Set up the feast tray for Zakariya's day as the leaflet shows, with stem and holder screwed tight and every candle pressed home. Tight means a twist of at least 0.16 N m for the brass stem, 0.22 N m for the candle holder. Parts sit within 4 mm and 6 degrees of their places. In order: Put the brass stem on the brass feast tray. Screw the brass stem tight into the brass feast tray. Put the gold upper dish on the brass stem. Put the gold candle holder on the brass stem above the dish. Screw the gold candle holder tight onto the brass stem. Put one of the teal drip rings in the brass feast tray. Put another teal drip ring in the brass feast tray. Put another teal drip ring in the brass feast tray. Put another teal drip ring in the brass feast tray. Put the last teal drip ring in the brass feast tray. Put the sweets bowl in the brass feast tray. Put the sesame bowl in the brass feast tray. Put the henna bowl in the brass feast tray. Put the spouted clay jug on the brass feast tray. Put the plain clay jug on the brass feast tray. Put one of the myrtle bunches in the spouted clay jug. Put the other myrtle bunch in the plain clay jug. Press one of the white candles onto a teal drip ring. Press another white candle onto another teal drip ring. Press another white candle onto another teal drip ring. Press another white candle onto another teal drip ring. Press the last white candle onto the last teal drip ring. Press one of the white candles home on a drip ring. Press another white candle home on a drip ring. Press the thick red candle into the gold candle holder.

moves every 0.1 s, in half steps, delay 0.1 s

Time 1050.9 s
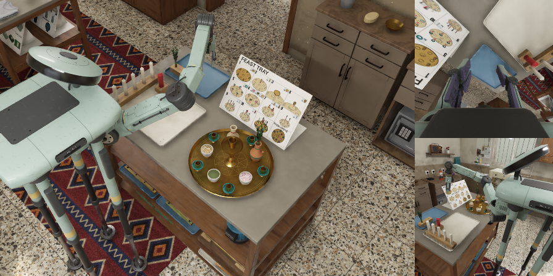C551 R508823630500599513400500499054e484793538

R434512595500482500500
R436512595502482500500
R438512593502482500500
R441514590502482498500
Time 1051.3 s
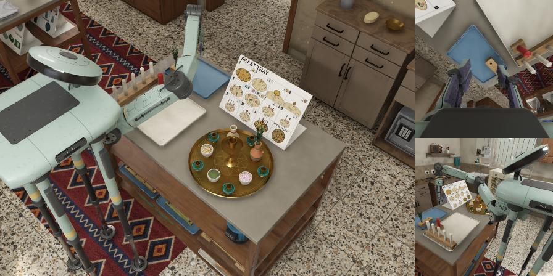C551 R494826650498599513401499486054e481794555

R436516593502482498500
R436520593500482500500
R438522591500482500500
R438526591502482500500
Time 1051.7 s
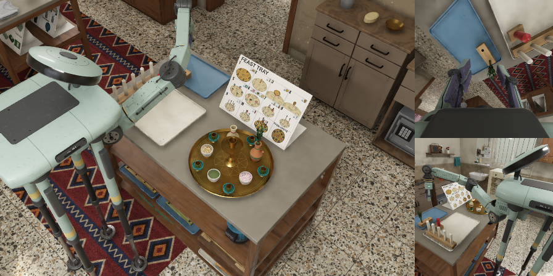C551 R481830670496599512404499472054e474797574

R443532586502486498500
R452540574502490498500
R466546551502494500500
R481546531
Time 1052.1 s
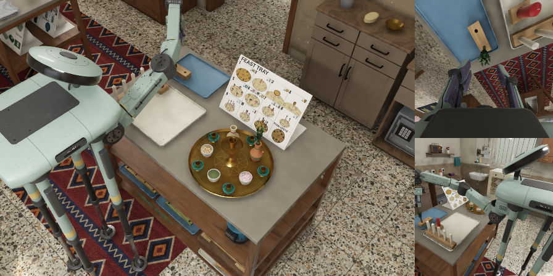C551 R469837687495599512407500463054e463802592

R493536513
R500520502
R502510498
hold
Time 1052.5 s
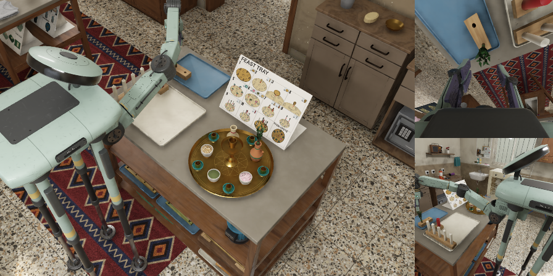C551 R467844689494599513407500463054e462805594

hold
hold
R500516500
R502536500
R502560500
